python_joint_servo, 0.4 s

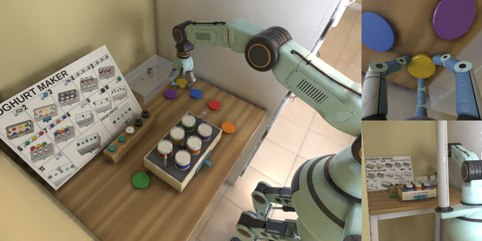R joints 10 63 40 1 68 -10, 663 -121 834, 1 -1 -100, 100 0 1, 50, tips 0 -32 146, 29 16 146, -30 17 146. Torso joints 255. Base. Camera 221 545 1527, 34 -53 -78, -81 -59 4
arm.servo_j([0.173, 1.103, 0.695, 0.024, 1.184, -0.180])
arm.gripper.move(0.050)
arm.move_thumb(0.000, -0.032, 0.146)
arm.move_index(0.029, 0.016, 0.146)
arm.move_middle(-0.030, 0.017, 0.146)
torso.move(0.255)
base.move(0.000, 0.000, 0.000)

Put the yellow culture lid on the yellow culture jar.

arm.servo_j([0.158, 1.011, 0.799, 0.022, 1.174, -0.218])
arm.gripper.move(0.035)
arm.move_thumb(0.000, -0.023, 0.144)
arm.move_index(0.016, 0.010, 0.142)
arm.move_middle(-0.016, 0.009, 0.142)
